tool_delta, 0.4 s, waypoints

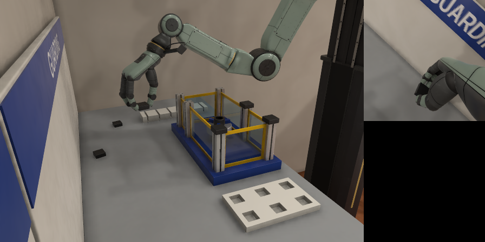R -143 322 877, -1 100 -1, -87 -1 -48, 31, tips 20 29 149, 28 79 150, 5 79 150, -16 73 145. Base. Camera 532, -1 41 91, 100 4 0

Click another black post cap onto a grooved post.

R491410494501500511485t502520495i500487497m501491497 B500500500
